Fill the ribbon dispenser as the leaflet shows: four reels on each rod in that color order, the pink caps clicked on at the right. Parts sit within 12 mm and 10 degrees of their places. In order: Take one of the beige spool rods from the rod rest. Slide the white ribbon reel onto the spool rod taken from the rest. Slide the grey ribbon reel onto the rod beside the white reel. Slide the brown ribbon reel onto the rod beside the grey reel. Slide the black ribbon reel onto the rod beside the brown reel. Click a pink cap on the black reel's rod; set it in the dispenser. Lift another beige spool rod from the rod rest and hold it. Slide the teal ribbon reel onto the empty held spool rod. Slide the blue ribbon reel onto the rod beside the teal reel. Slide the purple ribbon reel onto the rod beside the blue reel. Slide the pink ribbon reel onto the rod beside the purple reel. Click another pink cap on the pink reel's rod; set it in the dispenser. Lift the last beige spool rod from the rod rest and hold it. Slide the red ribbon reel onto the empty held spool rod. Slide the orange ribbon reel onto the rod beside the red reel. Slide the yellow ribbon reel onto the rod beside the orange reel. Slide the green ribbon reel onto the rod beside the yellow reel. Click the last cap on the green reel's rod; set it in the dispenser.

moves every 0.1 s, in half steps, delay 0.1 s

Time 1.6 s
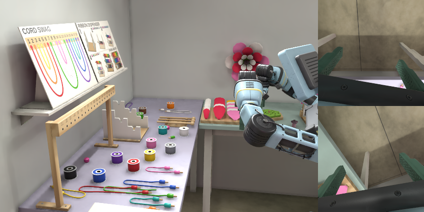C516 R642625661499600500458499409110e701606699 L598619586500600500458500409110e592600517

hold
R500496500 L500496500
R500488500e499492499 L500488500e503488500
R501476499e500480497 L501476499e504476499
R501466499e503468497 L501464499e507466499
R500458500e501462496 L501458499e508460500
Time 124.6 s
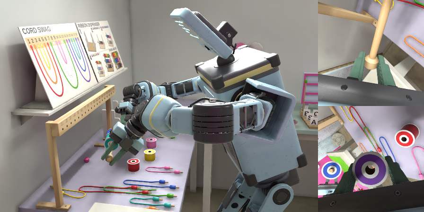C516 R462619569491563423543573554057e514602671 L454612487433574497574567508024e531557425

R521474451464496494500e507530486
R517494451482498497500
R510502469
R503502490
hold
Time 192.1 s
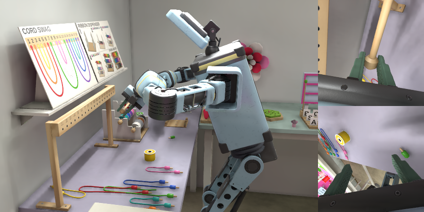C516 R501633652504577437519561577082e540594756 L454604592435574515574567490024e502571511

R485522387527452542500 L480472410
R477520386527452542500e404476370 L483478428
R473520387527452542500 L490484449
R469518388527452542500 L494490473
R467520388529452541500
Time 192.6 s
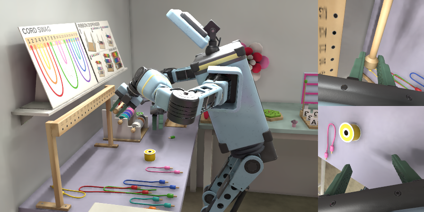C516 R496639621495591460459535584082e513590723 L449597573435574515574567490024e519570497

R468520392526454540500
R470526400524458536500 L500500502502502500500
R476538429515472525500
R484544460507486513500
R491532486
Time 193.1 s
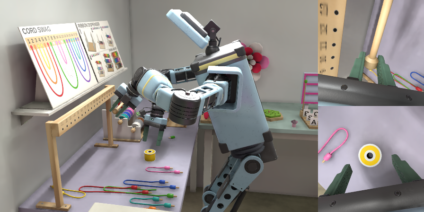C516 R488647596478594475426501567082e505585688 L449597572435574516574567490024e520570496

hold
hold
R500500500500500500500
hold
R500504500
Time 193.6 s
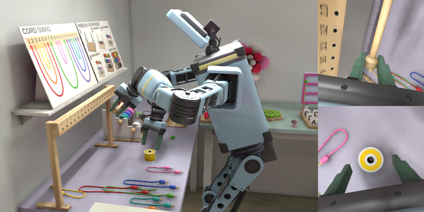C516 R487649595477594475425500566082e506587685 L449597572435574516574567490024e520570496

R499528494
R498552488
R495560487e509526482
R494552491500500500460
R497530495500500500460
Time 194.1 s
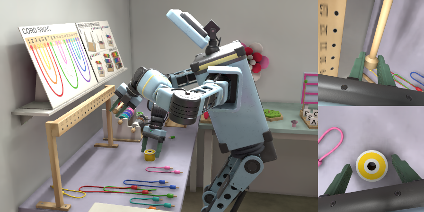C516 R486660592477594475425500566082e507591682 L449597572435574516574567490024e520570496

R500510498500500500460
R500500500498500500460
R500500500500500500490
R500500500500500500490
R500494502500500500490
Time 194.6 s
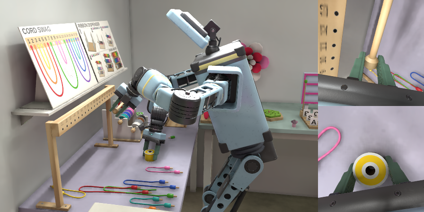C516 R486663592477594475425500566057e508593681 L449597573435574516574567490024e520570496

R506466507
R509436514498500500500
R513420532491506496500
R515422552482514491500
R516442580467526486500
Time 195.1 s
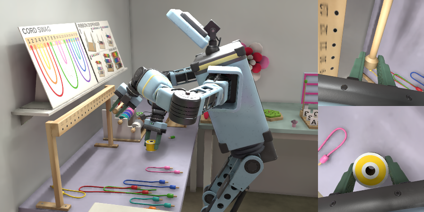C516 R489647599478593469429507570057e506587693 L449597572435574516574567490024e520570496

R512460602453534481500
R506460609446540476500e557540680
R495450607442542475500e579536670
R483434597442542475500e589528649
R471420589442542475500e590518623
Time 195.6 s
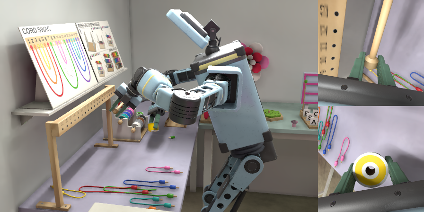C516 R489635624479575438458551576057e517594730 L449597573435574516574567490024e520570496

R461408577442542477500e582506594
R455402570444540477500
R453406561449538478500
R456420546456534482500
R467452509469524488500
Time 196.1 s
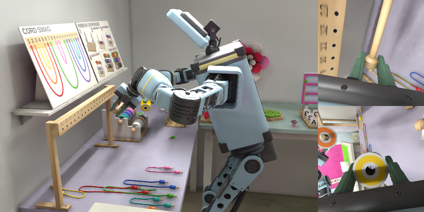C516 R479609643464544418498588548057e537596754 L449597573435574516574567490024e520570496

R481486475482512493500
R489500474
R496502491498502500500
hold
hold
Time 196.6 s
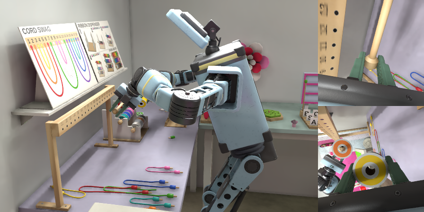C516 R475606641459535416505593537057e537599752 L449597572435574516574567490024e520570496

R488488502492502502500
R476476503482506504500e502502500
R467466499475508505500e499508496
R462460493473508506500e493520487
R462460483473508506500e487528474
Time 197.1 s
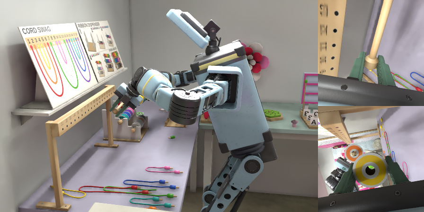C516 R469600641454522414504597523057e538600752 L449597573435574516574567490024e520570496

R462464475475508505500
R468474464480506504500
R478488460488504502500
R485494464
R492498471
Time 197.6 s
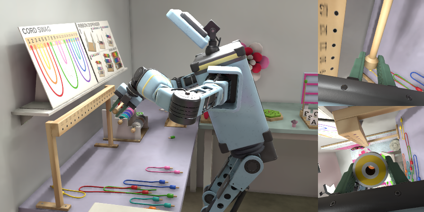C516 R461593632450505414501600505057e533609742 L449597572435574516574567490024e520570496

R495500475
R494502471
R491502457
R489504447e478518449
R488504443e477516447
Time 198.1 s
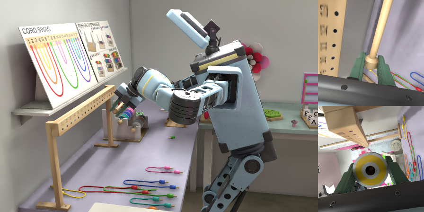C516 R459593622450505414501600505057e528613733 L449597573435574516574567490024e520570496

R489502445e479514447
R493502455e485512456
R496502468
R497502484
hold
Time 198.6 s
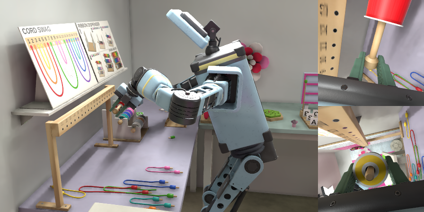C516 R457594610450505414501600506057e523617720 L449597572435574516574567490024e520570496

hold
R500500500500500500517
hold
hold
hold
